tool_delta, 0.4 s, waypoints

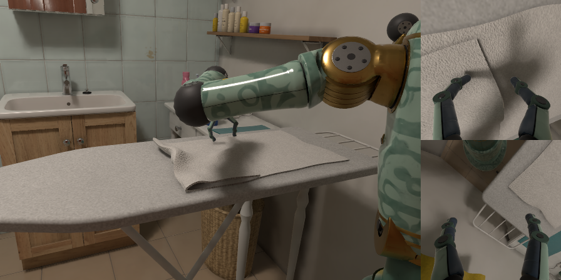R 456 141 787, 0 100 0, -94 0 34, 83, tips 0 -50 96, 0 49 97. L 54 283 863, 20 97 13, 96 -22 18, 50, tips 0 31 96, 0 -30 97. Camera 1195, 2 33 95, 100 -5 0

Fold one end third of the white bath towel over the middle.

R500500500500500500500 L499498507500500500501t500501499i500500500
